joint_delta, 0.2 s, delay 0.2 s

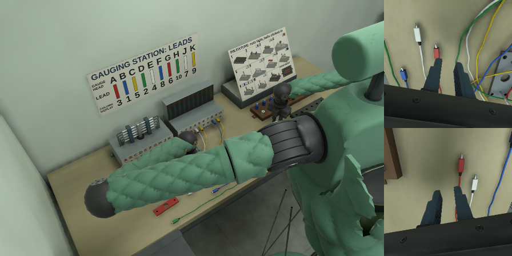R joints 64 40 -95 114 -118 79 -43, 613 -87 84, 0 1 -100, -86 -50 -1, 22. L joints 26 80 -62 128 -121 69 -37, 462 436 84, 0 0 -100, 100 4 0, 22. Torso joints 931. Base. Camera -453 634 1332, 68 -17 -72, -29 -96 -5

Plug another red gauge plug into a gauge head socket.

R475538512519486501612500 L474497499516472491661500 B500500500
